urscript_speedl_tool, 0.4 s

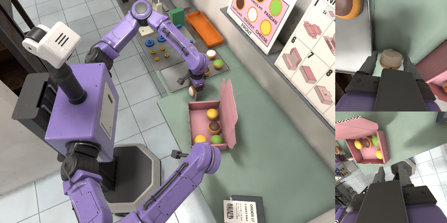R 65 837 313, 6 92 38, 4 37 -93, 40. L 58 990 719, -7 100 -1, 36 1 -93, 74. Base. Camera 1018, -7 85 52, 100 8 0

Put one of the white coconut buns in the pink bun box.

speedl(in_tool([0.000, 0.000, 0.000, 0.00, 0.00, 0.00]), a=5) # right
rq_move(147) # right
speedl(in_tool([0.001, -0.003, 0.002, 0.00, 1.31, 0.00]), a=5) # left
rq_move(53) # left
set_base([0.000, 0.000, 0.000])
